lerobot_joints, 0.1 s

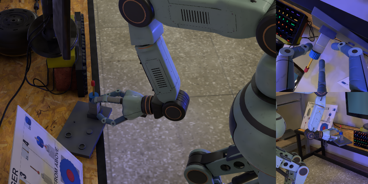R joints 16 84 111 -16 -100 -93, 448 -95 76, 97 -2 -26, 2 100 1, 53, tips 0 -35 146, 30 17 146, -30 17 146. Torso joints 192. Camera 87 908 1102, 17 -72 -67, -97 -25 2
{"j1.pos": 16.3, "j2.pos": 83.6, "j3.pos": 111.4, "j4.pos": -15.5, "j5.pos": -100.0, "j6.pos": -93.5, "grip.pos": 38, "thumb_x.pos": 0.0, "thumb_y.pos": -34.8, "thumb_z.pos": 146.1, "index_x.pos": 30.2, "index_y.pos": 17.5, "index_z.pos": 146.5, "middle_x.pos": -29.9, "middle_y.pos": 17.0, "middle_z.pos": 146.1, "t1.pos": 192.0}

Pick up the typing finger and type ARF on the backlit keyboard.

{"j1.pos": 15.6, "j2.pos": 83.4, "j3.pos": 109.0, "j4.pos": -14.7, "j5.pos": -97.5, "j6.pos": -92.6, "grip.pos": 38, "thumb_x.pos": 0.0, "thumb_y.pos": -35.2, "thumb_z.pos": 145.8, "index_x.pos": 30.7, "index_y.pos": 17.7, "index_z.pos": 146.3, "middle_x.pos": -30.2, "middle_y.pos": 17.2, "middle_z.pos": 145.9, "t1.pos": 192.0}
